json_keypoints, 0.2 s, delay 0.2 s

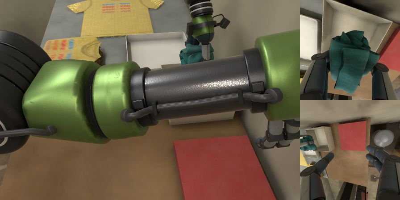R 741 -225 308, 9 29 -95, 0 -96 -29, 80, tips 0 -49 146, 12 48 147, -12 47 147. L 739 139 152, 0 0 -100, 19 -98 0, 23, tips 0 21 146, 12 -20 147, -12 -19 147. Base. Camera 527 -525 636, 8 73 -68, 99 -11 -1
{"right": {"points": [730.5, -259.7, 422.3, 741.1, -177.2, 322.6, 741.1, -272.4, 293.5], "thumb": [0.0, -48.9, 145.7], "index": [11.5, 48.0, 146.8], "middle": [-11.5, 47.4, 146.8]}, "left": {"points": [739.0, 138.9, 272.4, 743.2, 117.9, 152.4, 734.9, 160.6, 152.5], "thumb": [0.0, 21.1, 145.8], "index": [11.5, -19.6, 146.6], "middle": [-11.5, -19.4, 146.7]}, "base": [0.0, 0.0, 0.000]}

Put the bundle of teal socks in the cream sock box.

{"right": {"points": [730.5, -260.4, 376.2, 741.1, -177.5, 276.6, 741.1, -273.5, 247.2], "thumb": [0.0, -49.6, 145.6], "index": [11.5, 48.3, 146.8], "middle": [-11.5, 47.5, 146.8]}, "left": {"points": [738.8, 138.4, 227.0, 742.8, 118.4, 107.0, 734.9, 159.0, 107.1], "thumb": [0.0, 19.7, 145.2], "index": [11.5, -18.1, 145.9], "middle": [-11.5, -18.4, 146.5]}, "base": [0.1, 0.0, 0.000]}
